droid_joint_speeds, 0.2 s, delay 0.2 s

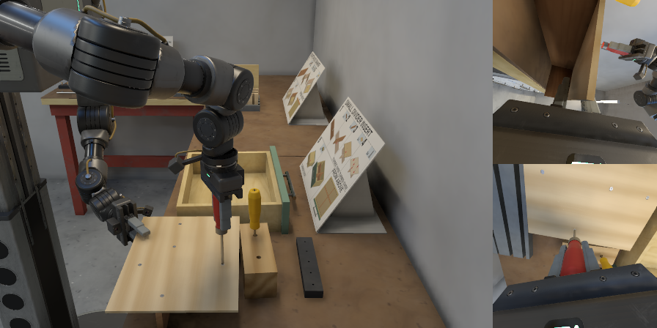R joints 80 37 -102 97 -73 -11 125, 498 -271 1004, 0 0 -100, -43 90 -1, 27. L joints 0 -2 -79 62 35 23 -75, 303 -171 888, 68 -74 0, 0 0 100, 22. Torso joints 940. Base. Camera 560 -995 1469, -1 91 -42, 100 2 0

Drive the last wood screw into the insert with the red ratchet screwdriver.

[0.00, 0.00, 0.00, 0.01, 0.00, 0.00, 0.01, 1.00, 0.00, 0.00, 0.00, 0.00, 0.00, 0.00, 0.00, 0.80, 0.000, 0.000, 0.000, 0.00]
